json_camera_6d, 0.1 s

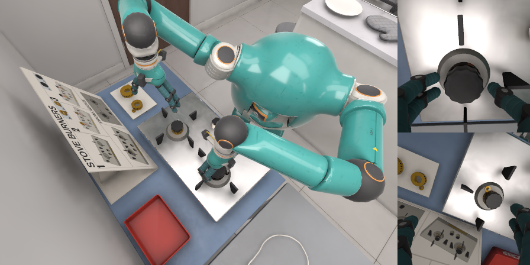R -139 -109 652, -4 48 88, 92 35 -15, 126, tips 0 -75 146, 12 74 147, -12 74 147. L 60 112 648, -4 48 88, 82 -49 31, 67, tips 0 43 145, 12 -41 146, -12 -41 146. Base. Camera 721, 4 -48 -88
{"right": {"position": [-0.139, -0.109, 0.652], "rotation": [0.381, -0.802, 0.460, 0.923, 0.354, -0.148], "gripper": 0.126, "thumb": [0.000, -0.075, 0.146], "index": [0.012, 0.074, 0.147], "middle": [-0.012, 0.074, 0.147]}, "left": {"position": [0.060, 0.112, 0.648], "rotation": [-0.576, -0.727, 0.373, 0.816, -0.489, 0.307], "gripper": 0.067, "thumb": [0.000, 0.043, 0.145], "index": [0.012, -0.041, 0.146], "middle": [-0.012, -0.041, 0.146]}, "base": [0.000, 0.000, 0.000]}

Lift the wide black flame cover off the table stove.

{"right": {"position": [-0.139, -0.108, 0.652], "rotation": [0.381, -0.802, 0.460, 0.923, 0.354, -0.148], "gripper": 0.126, "thumb": [0.000, -0.071, 0.146], "index": [0.012, 0.070, 0.147], "middle": [-0.012, 0.070, 0.147]}, "left": {"position": [0.060, 0.112, 0.648], "rotation": [-0.579, -0.726, 0.371, 0.814, -0.492, 0.308], "gripper": 0.062, "thumb": [0.000, 0.039, 0.145], "index": [0.012, -0.037, 0.146], "middle": [-0.012, -0.037, 0.146]}, "base": [0.000, 0.000, 0.000]}
